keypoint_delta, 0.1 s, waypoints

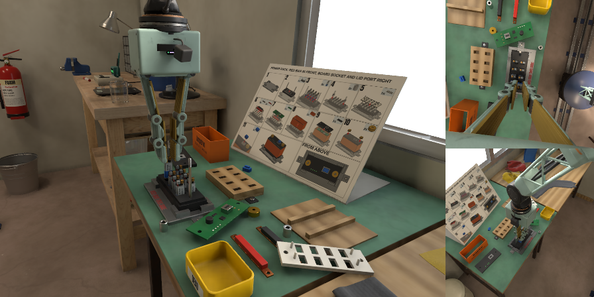R -112 222 597, 0 100 0, -88 0 -48, 15. Camera 325, 1 34 94, 100 -2 0

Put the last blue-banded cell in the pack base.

R501510500496500497508500503
